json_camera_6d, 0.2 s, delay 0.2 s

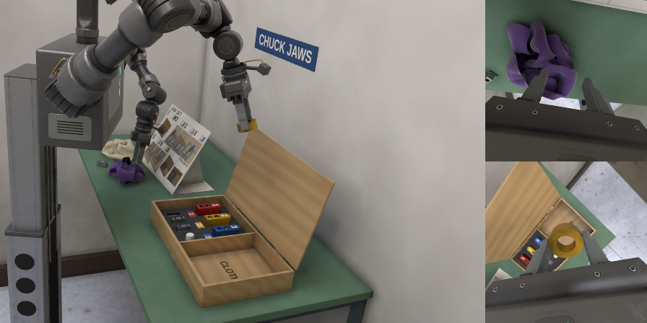R 10 -105 1329, 22 93 29, -17 33 -93, 53. L -441 -11 2075, -24 95 20, 42 29 -86, 58. Base. Camera 880, 12 -93 -35
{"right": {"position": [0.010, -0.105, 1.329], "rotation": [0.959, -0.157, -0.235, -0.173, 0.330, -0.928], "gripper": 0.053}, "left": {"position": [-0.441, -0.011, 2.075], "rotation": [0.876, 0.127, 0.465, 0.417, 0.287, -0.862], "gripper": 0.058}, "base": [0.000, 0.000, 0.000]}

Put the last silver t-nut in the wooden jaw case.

{"right": {"position": [0.010, -0.106, 1.329], "rotation": [0.959, -0.159, -0.236, -0.173, 0.329, -0.928], "gripper": 0.043}, "left": {"position": [-0.496, -0.034, 2.128], "rotation": [0.732, -0.028, 0.680, 0.657, 0.289, -0.696], "gripper": 0.058}, "base": [0.000, 0.000, 0.000]}
